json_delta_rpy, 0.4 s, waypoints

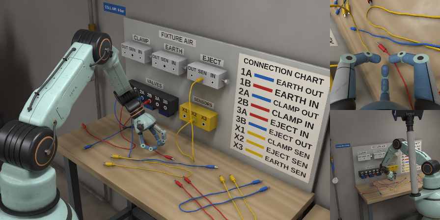R 531 47 43, 14 -62 -77, -17 75 -64, 20, tips 0 -19 132, 15 9 132, -15 9 133. Base. Camera -397 -860 880, 64 61 -46, 69 -72 0

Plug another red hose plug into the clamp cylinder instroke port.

{"arm": {"position": {"x": 6.0, "y": -32.5, "z": -38.8}, "thumb": {"thumb_x": 0.0, "thumb_y": -0.2, "thumb_z": 0.5}, "index": {"index_x": -0.2, "index_y": 0.2, "index_z": 0.4}, "middle": {"middle_x": -0.1, "middle_y": 0.0, "middle_z": -0.1}}}
